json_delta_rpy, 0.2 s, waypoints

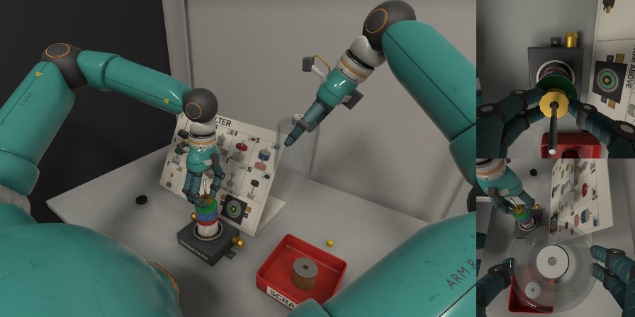R 518 -122 336, 3 50 -86, 100 -5 1, 82, tips 0 -53 145, 12 47 147, -12 46 147. L 413 62 156, -1 0 -100, 98 -18 -1, 23, tips 0 21 144, 12 -21 146, -12 -18 146. Base. Camera 0 -261 563, 76 43 -50, 49 -87 0

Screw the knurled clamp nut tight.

{"right": {"position": {"x": -0.1, "y": 0.3, "z": 0.5}, "grip": 0.53, "thumb": {"thumb_x": 0.0, "thumb_y": 19.7, "thumb_z": -0.6}, "index": {"index_x": 0.0, "index_y": -14.5, "index_z": -1.0}, "middle": {"middle_x": 0.0, "middle_y": -15.5, "middle_z": -1.0}}, "left": {"position": {"x": 0.1, "y": -0.1, "z": 1.0}, "rotation": {"roll": -0.5, "pitch": -0.5, "yaw": -29.5}, "grip": 0.07, "thumb": {"thumb_x": 0.0, "thumb_y": -17.9, "thumb_z": -7.0}, "index": {"index_x": 0.0, "index_y": 16.9, "index_z": -6.0}, "middle": {"middle_x": 0.0, "middle_y": 14.8, "middle_z": -5.0}}, "base": {"forward": 0.1, "left": 0.0, "turn_left": 0.0}}
